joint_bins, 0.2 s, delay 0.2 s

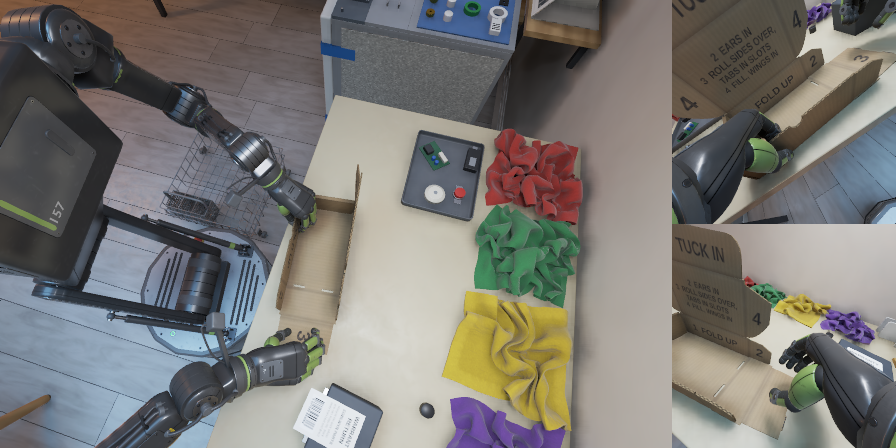R joints 37 61 -61 116 31 -36 74, 477 -170 883, 13 48 -87, 99 1 15, 40, tips 15 19 124, 21 74 125, 4 75 126, -12 75 122, -27 77 109. L joints 10 24 -31 116 21 -71 26, 425 86 818, -1 -18 -98, -96 29 -4, 0, tips 16 -43 124, 21 -56 125, 4 -53 124, -12 -49 121, -27 -53 110. Torso joints 444. Base. Camera 565 -213 1615, -6 37 -93, 99 12 -1

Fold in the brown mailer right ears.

134 116 123 106 137 138 117 108 128 128 128 128 128 128 128 128 128 128 128 128 128 128 128 128 128 128 127 128 129 128 0 128 128 128 128 128 128 128 128 128 127 127 128 129 128 127 128 128 128 128
